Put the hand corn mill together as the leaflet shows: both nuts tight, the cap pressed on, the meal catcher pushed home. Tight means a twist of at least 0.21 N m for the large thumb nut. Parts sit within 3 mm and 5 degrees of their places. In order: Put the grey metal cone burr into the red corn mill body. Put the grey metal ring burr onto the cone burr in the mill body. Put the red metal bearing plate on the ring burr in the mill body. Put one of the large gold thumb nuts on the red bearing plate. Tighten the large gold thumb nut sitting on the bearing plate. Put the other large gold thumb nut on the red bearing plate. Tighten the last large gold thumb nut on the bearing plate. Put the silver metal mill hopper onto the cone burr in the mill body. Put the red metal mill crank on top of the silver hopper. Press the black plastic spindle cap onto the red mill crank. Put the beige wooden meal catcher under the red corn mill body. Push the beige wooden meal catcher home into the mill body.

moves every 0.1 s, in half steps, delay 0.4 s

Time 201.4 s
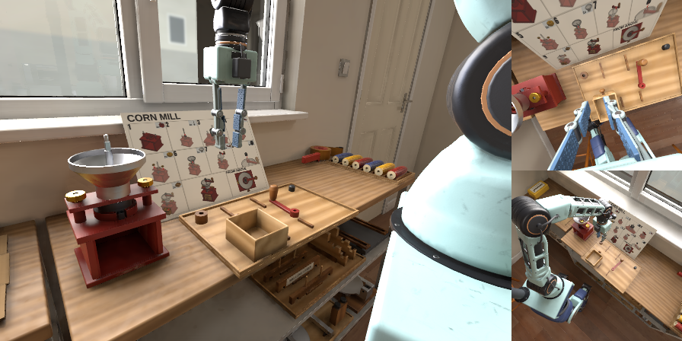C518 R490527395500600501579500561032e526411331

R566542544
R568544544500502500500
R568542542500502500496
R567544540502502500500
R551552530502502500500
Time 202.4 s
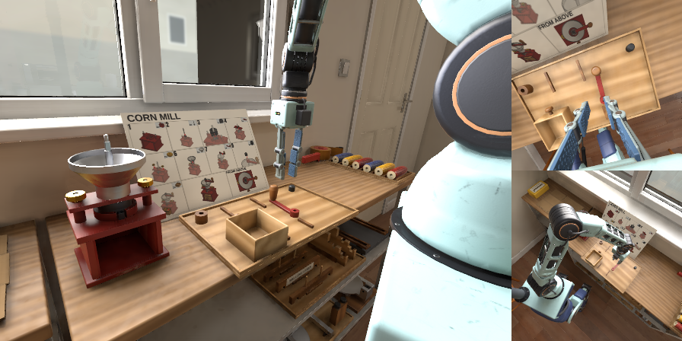C518 R525553418500600500581500558033e528422356

R500514500
hold
hold
hold
hold
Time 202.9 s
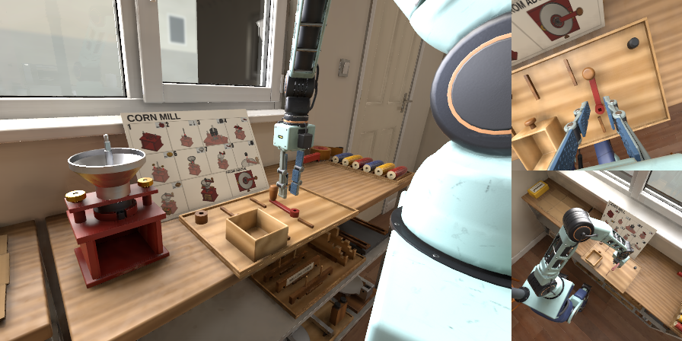C518 R527565419500600501581499558033e527427362

R500510498500502500503
R500520498500502500496
R500530498500500500500
R502534500500500500492
R502534500
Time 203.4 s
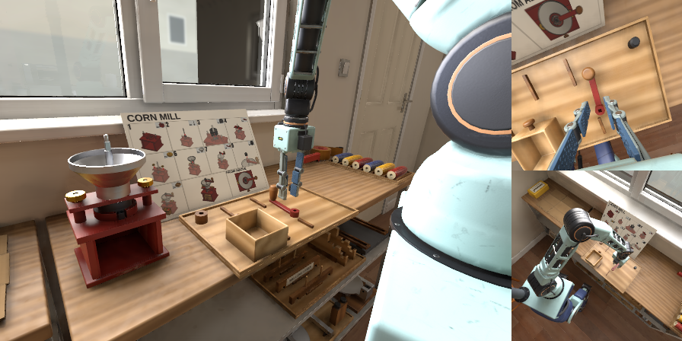C518 R527566419500600501582499558033e527427362

R500528500
R500520500
R500514500
R500506500500500500503
R500502500500500500503
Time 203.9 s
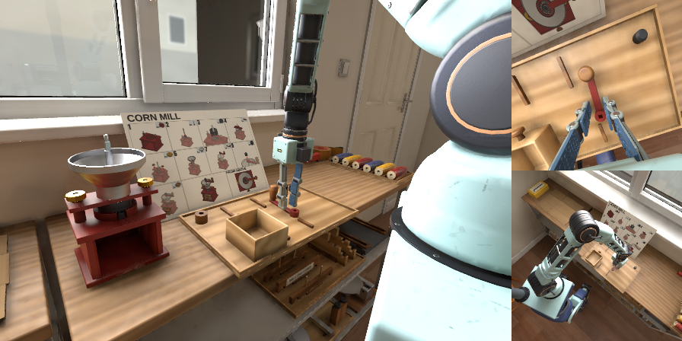C518 R527575419500600501582499557027e526433367

R500500500500500500497
hold
hold
hold
hold
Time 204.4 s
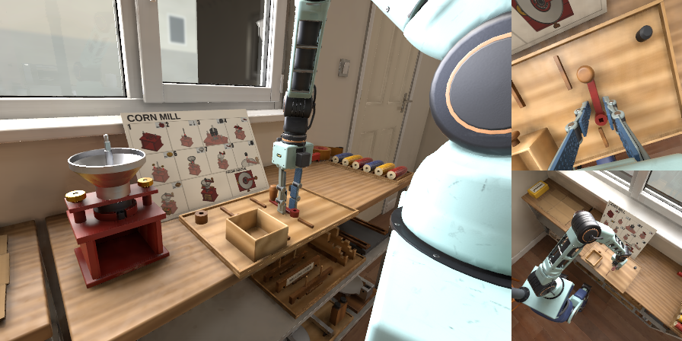C518 R527577419500600501582499557030e526434368

R502502502
R502504502500500500474
hold
hold
hold
hold
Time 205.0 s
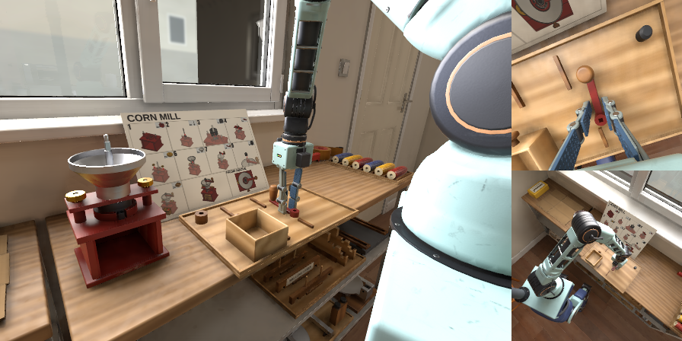C518 R527577419500600501582499557026e526434368

hold
hold
hold
R500496500
R500488500
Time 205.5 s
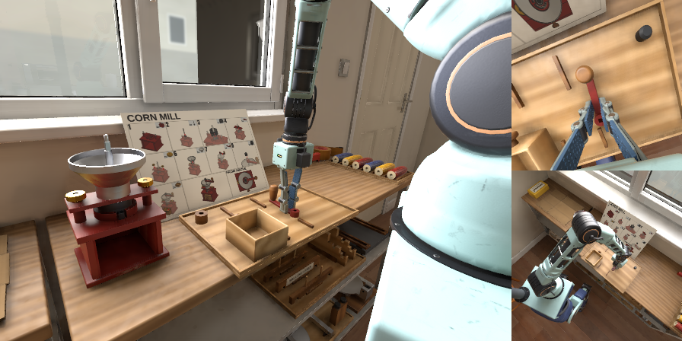C518 R527577419500600501582499557015e526434368

R498476500
R498470500
R498466500
R498466500
R500470500
R500476500
R500482500
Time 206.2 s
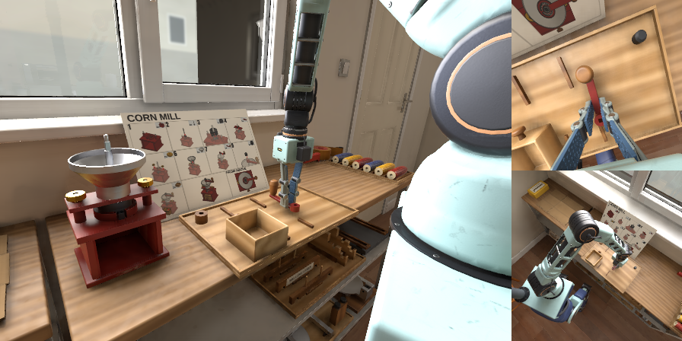C518 R527572419500600501582499557015e526431366

R500486502
hold
hold
hold
R495488495502502500500
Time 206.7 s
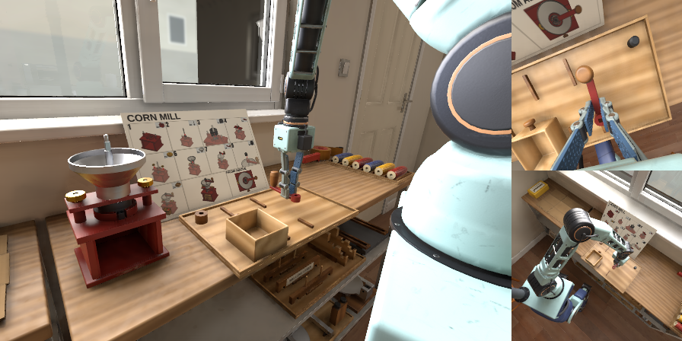C518 R527565419500600501582499557015e527427361

R491476491502504500500
R487464492500508500500
R485456492498512500500
R478448489500512500500
R475444486500514500500
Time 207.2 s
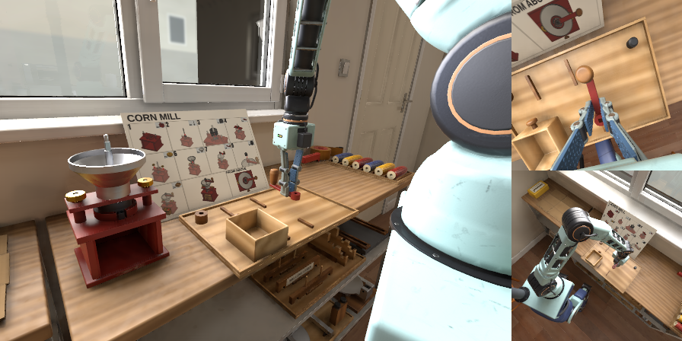C518 R526562418500600501583499556015e526425359

R470446480500516500500
R469450481500516500500
R464456475500518500500
R463460474500522500500
R459462472500522500500
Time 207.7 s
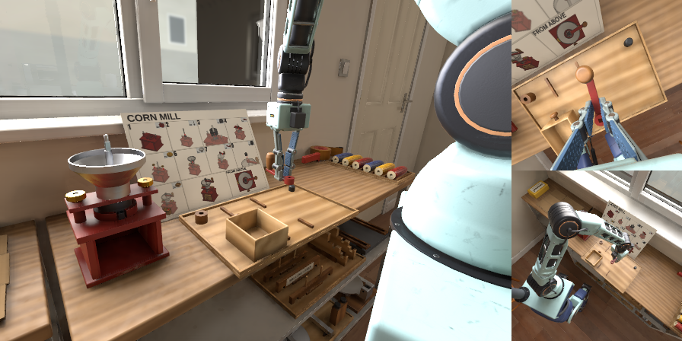C518 R520548414501600501589499545015e525419349

R457464474500522500500
R455466475498522500500
R455466475500522502500
R455466473500522502500e492492465
R455464471500522500500
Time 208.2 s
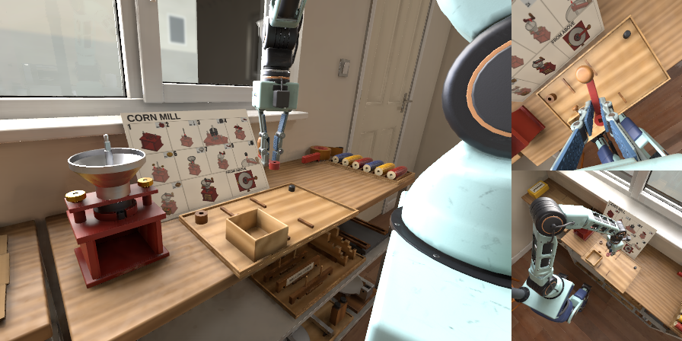C518 R510538408501600501596499528015e525414340

R453464473500522500500
R453464475500522500500
R455466475500522500500
R455468475500522500500
R455468475498522500500
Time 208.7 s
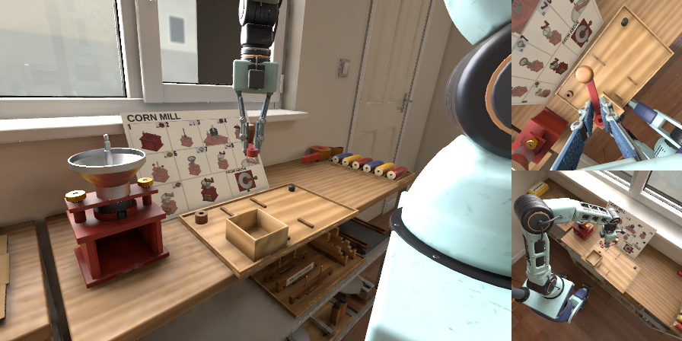C518 R498528400501600501600499507015e523412331

R454468477500522500500
R453470473500522500500
R453474471500522502500
R451480471500520502500
R449486472500522500500
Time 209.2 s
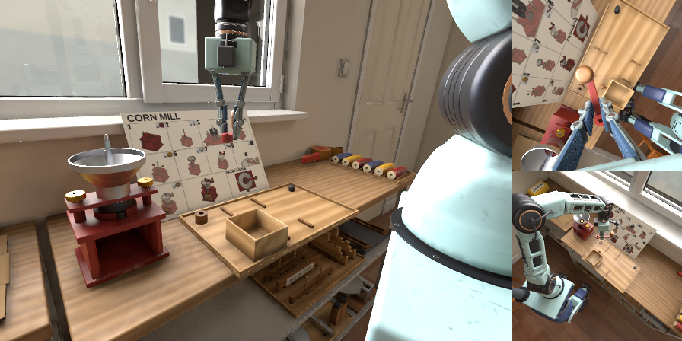C518 R485519394501600500599499485015e522410324

R449492472500522500500
R449492472500522500500
R449492472500522500500
R447492474500522502500
R447492472500522502500
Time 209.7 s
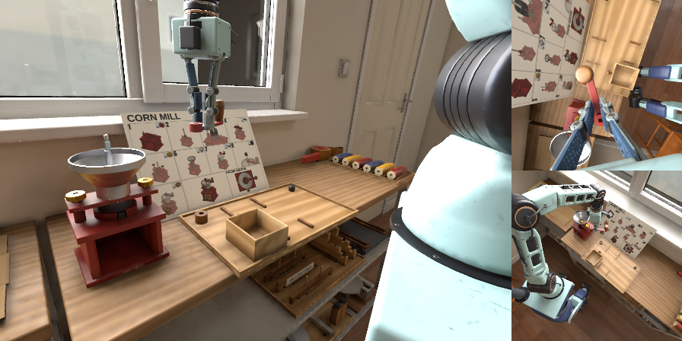C518 R471514385501600501593499463015e519411319

R449490472500522500500
R447490474500522500500
R448494476500520500500
R449496476500520502500
R454498477500520502500
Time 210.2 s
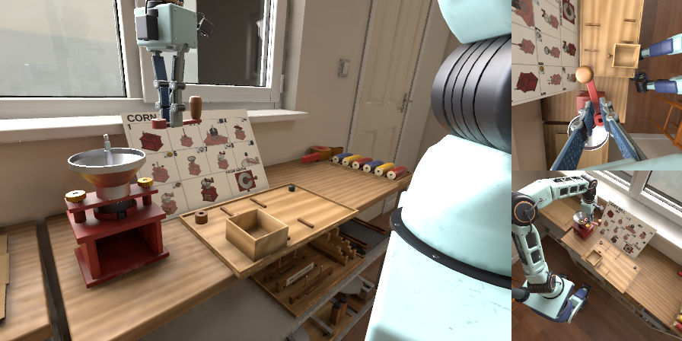C518 R456511377501600500583499444015e513414316

R461502482500518500500
R467506485500514500500
R478508487500510500500
R487504492500506502500
R493502495
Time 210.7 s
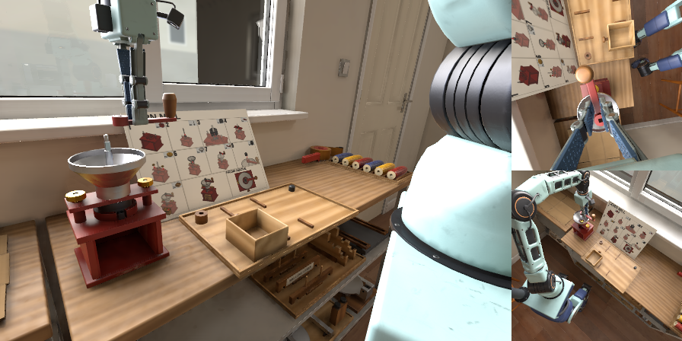C518 R444511371501600500572499430015e507417314

hold
R500500500
hold
hold
R500502500
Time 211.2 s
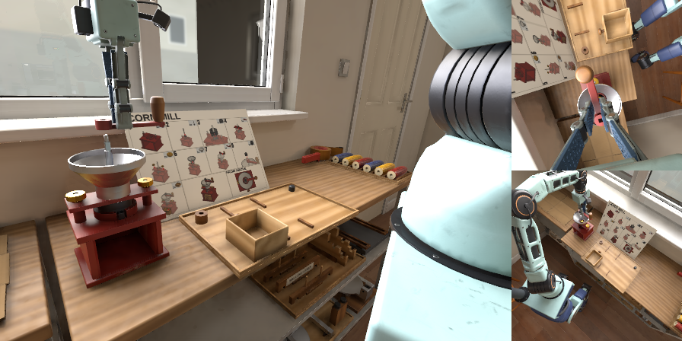C518 R439512369500600500567500426015e503419313

R502504502
R502508502
R500508500
R500510498
R500512500
R500512500
R500510500
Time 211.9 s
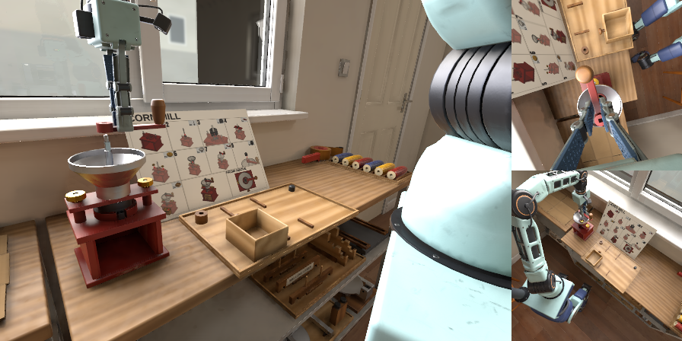C518 R440514369500600500567500426015e503419313

R500506500
hold
R500500502
hold
R500500500
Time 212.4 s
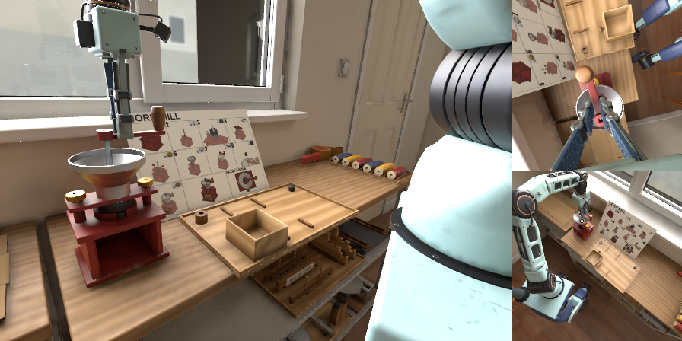C518 R439517369501600500567499426015e502420314

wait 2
R500500500
R500502500
R502504498
R502504498
hold
R500504500
R500506500
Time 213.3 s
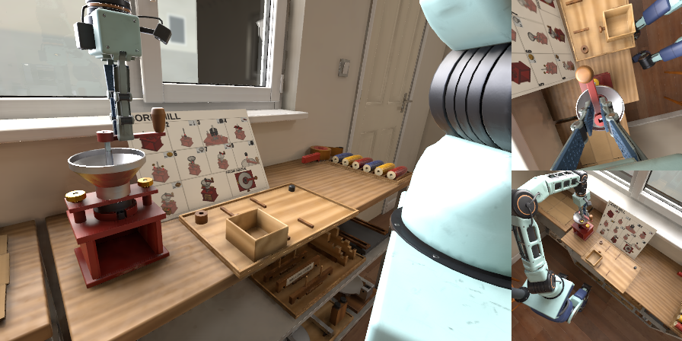C518 R439518369500600500567500426015e502420314

R500506500
R500504500
hold
hold
hold
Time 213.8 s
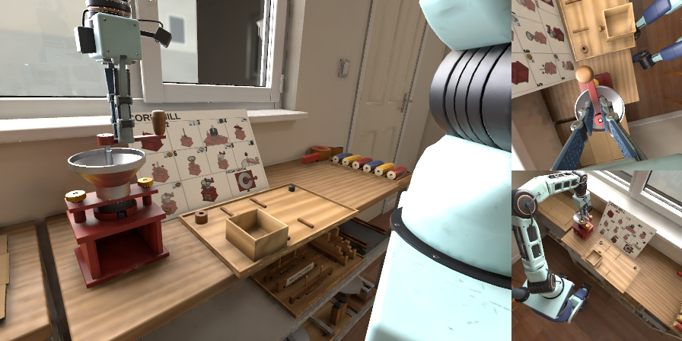C518 R440519369500600500567500426015e501420314

R500500500
R500504500
R500506500
R500506502
R502504502
R502506500
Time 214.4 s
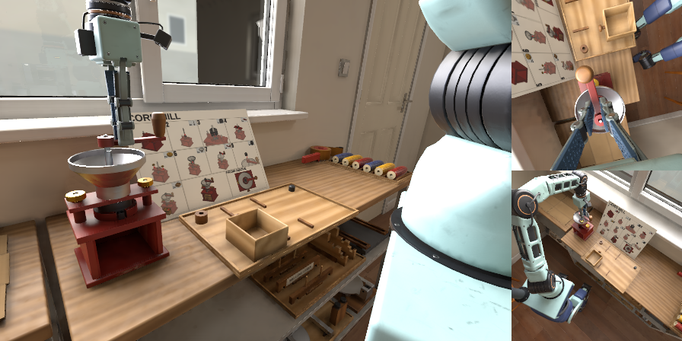C518 R439520369500600500567500426015e501421314

R500504498
R500504498
R500504500
hold
R500504500
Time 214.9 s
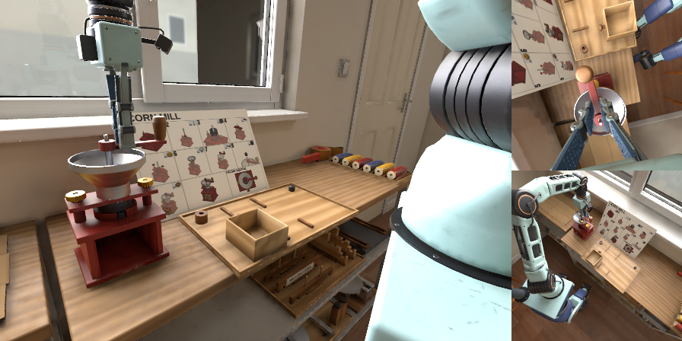C518 R440522369500600500567500426015e501421314

hold
hold
R500504500500500498515
R500502500
hold
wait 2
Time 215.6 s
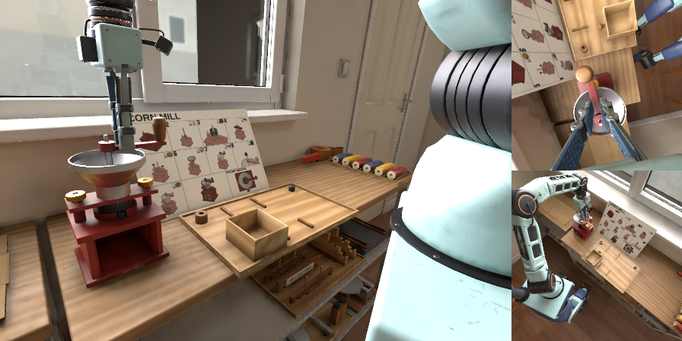C518 R440522369500600500567500426015e501421314

hold
hold
R502482500
R502462500
R502444500
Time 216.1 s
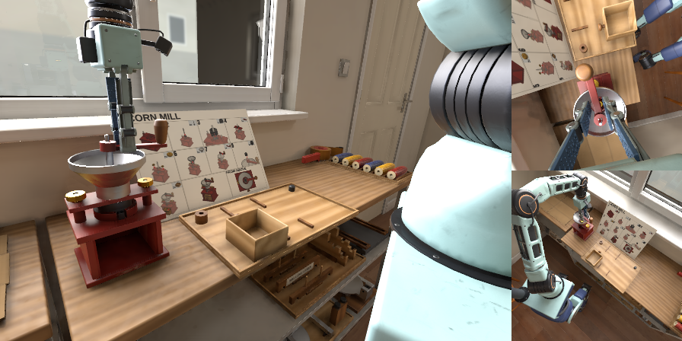C518 R440522369501600499567499426030e500421314

R503434504500500500504
R514438514500496500500
R530454525500490500503
R553474540500484500500
R569490550500478498500
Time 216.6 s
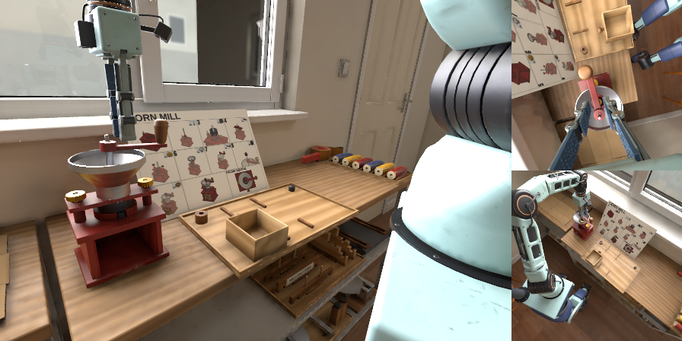C518 R440513369501600500567499426030e504419313

R574496555500476498500
R574498555500476500500
R574498555500476500500
R574498555500478500503
R570504558500478500500
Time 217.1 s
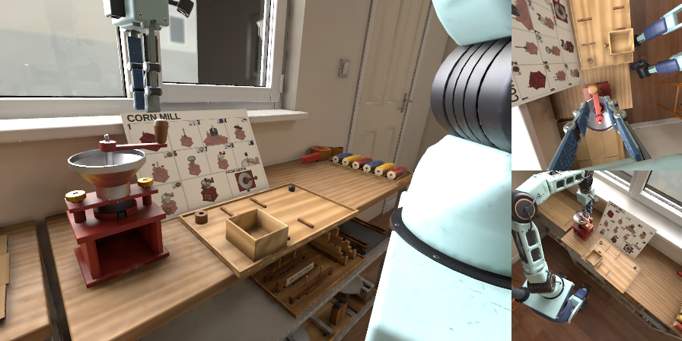C518 R453504379501600500577499436035e512414318

R568512560502476498500
R562526557502476498500e498506525
R558536556500478500500
R556542558500478500500
R556542560502478500500
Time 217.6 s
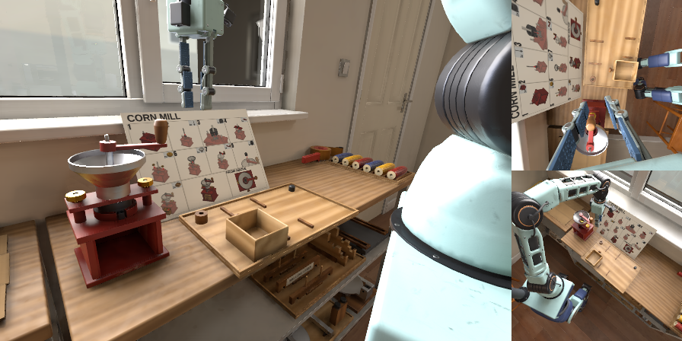C518 R473505394500600500589500455038e519412324

R554542556502478500500
R553542554500478500500
R558542557500476500500
R558542559502476500500
R558540557502478500500
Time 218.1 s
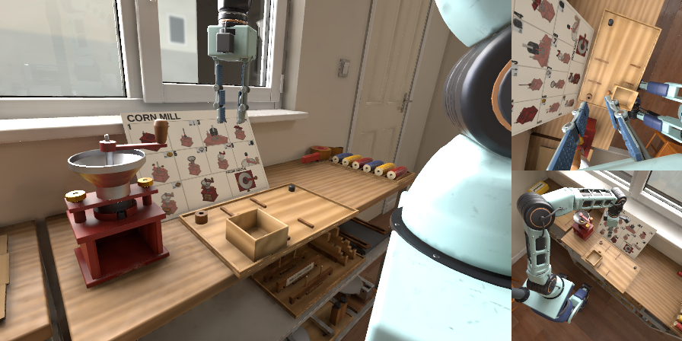C518 R487514409500600500596500473038e518414332

R558540557502478500500
R556542560502478500500
R552542558502478500505
R554544556500478500500
R556542556500476500500
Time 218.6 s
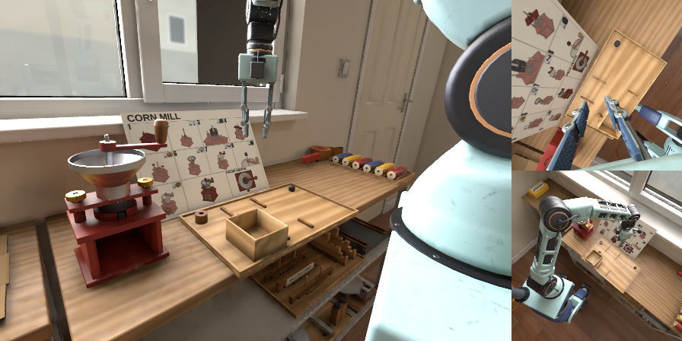C518 R505527426501600500600499497038e519422349

R560544557502476500500
R558546556502478500505
R553552552502480500496
R546558545502482502500
R540564536502484502500
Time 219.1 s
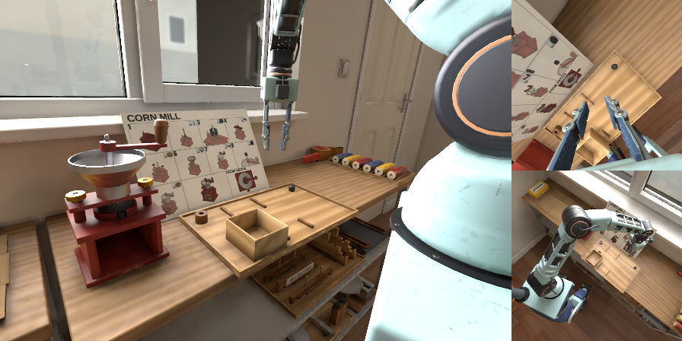C518 R520538442501600500598499519041e524431365

R535566529502486500500
R524562520502490500500
R512554510
R505540505e494524513
R500528502
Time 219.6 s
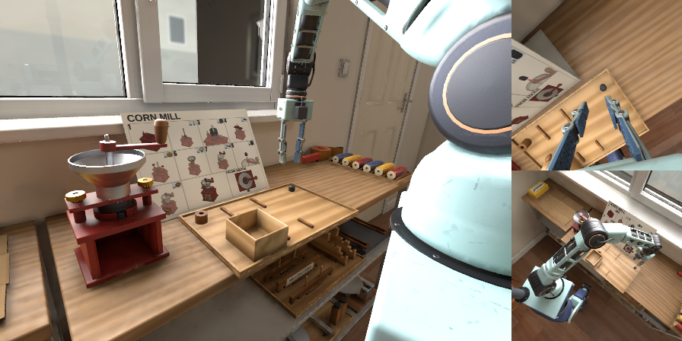C518 R533554455500600500593500536040e530444378

R498514502
hold
hold
hold
R500508500500500500503
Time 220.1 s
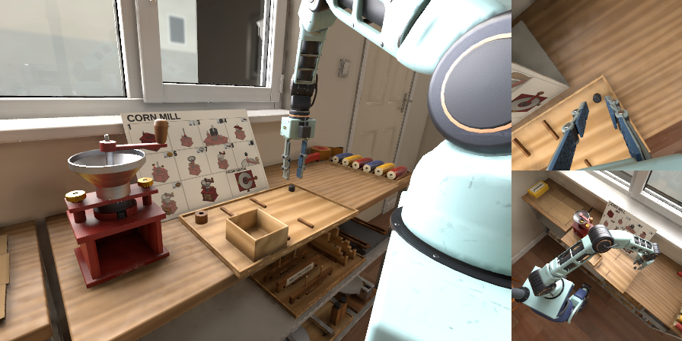C518 R535566457500600501592499539040e530450382

R500518500500500500497
R500526500
R500528502500500500492
R502530502
R502528500
R500520500
